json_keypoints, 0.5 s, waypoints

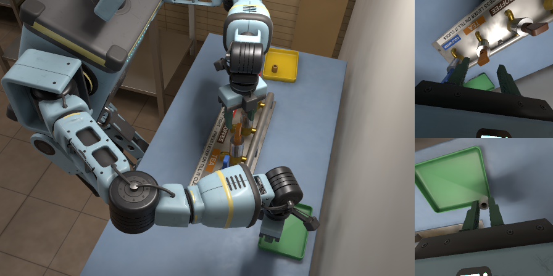R 605 -318 75, 0 0 -100, -6 -100 0, 19. L 468 -90 215, 0 0 -100, 75 66 0, 56. Base. Camera 573 -822 1033, -16 61 -77, 97 26 0
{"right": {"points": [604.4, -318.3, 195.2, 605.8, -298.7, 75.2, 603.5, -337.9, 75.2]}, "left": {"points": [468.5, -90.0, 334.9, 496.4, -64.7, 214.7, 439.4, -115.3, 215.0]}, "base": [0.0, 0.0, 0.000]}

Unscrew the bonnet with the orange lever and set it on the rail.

{"right": {"points": [604.3, -318.2, 195.2, 605.5, -303.6, 75.2, 603.8, -333.0, 75.2]}, "left": {"points": [468.3, -89.4, 242.8, 500.9, -71.5, 122.6, 434.3, -108.5, 123.1]}}
